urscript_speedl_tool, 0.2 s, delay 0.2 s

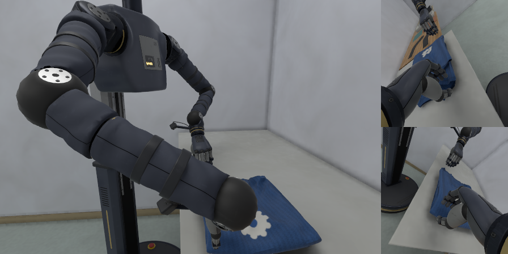R 52 350 395, 1 98 17, 7 -17 98, 34, tips 15 22 124, 21 71 125, 4 71 125, -13 72 121, -27 74 109. L 26 356 765, 1 100 -8, -20 8 98, 32, tips 15 -24 124, 21 -70 125, 4 -70 125, -12 -70 122, -27 -72 109. Base. Camera 447, 0 23 97, 100 2 0

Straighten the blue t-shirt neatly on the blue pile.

speedl(in_tool([0.012, 0.056, -0.025, 0.08, -0.01, -0.09]), a=5) # right
rq_move(163) # right
set_thumb([0.000, 0.000, 0.000]) # right
set_index([0.000, 0.000, 0.000]) # right
set_middle([0.000, 0.000, 0.000]) # right
set_ring([0.000, 0.000, 0.000]) # right
set_little([0.000, 0.000, 0.000]) # right
speedl(in_tool([-0.049, -0.012, -0.033, 0.00, 0.00, 0.00]), a=5) # left
rq_move(171) # left
set_thumb([0.000, 0.000, 0.000]) # left
set_index([0.000, 0.000, 0.000]) # left
set_middle([0.000, 0.000, 0.000]) # left
set_ring([0.000, 0.000, 0.000]) # left
set_little([0.000, 0.000, 0.000]) # left
set_base([0.000, 0.000, 0.00])
